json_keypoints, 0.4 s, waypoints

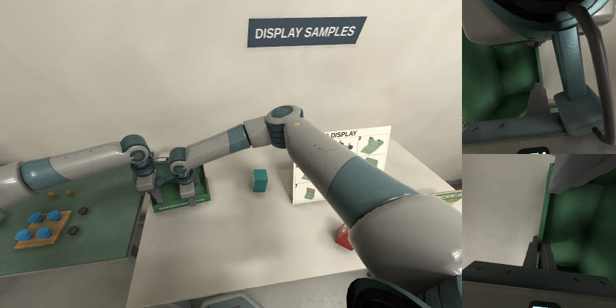R 540 70 15, 0 0 -100, 100 5 0, 9. L 545 190 70, -7 -1 -100, -100 -5 7, 0. Base. Head -11 45. Camera 137 -14 683, 69 -14 -71, -20 -98 0
{"right": {"points": [540.5, 69.5, 135.4, 526.0, 69.1, 15.5, 554.9, 70.5, 15.4]}, "left": {"points": [553.1, 190.3, 189.4, 534.8, 189.0, 70.4, 554.7, 190.1, 69.0]}, "base": [0.0, 0.0, 0.000], "head": [-0.200, 0.780]}

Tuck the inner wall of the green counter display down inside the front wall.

{"right": {"points": [540.9, 69.6, 135.0, 527.0, 69.1, 15.1, 553.5, 70.4, 15.0]}, "left": {"points": [552.9, 190.5, 172.2, 534.6, 189.2, 53.1, 554.5, 190.2, 51.8]}, "base": [0.0, -0.2, 0.000], "head": [-0.198, 0.779]}
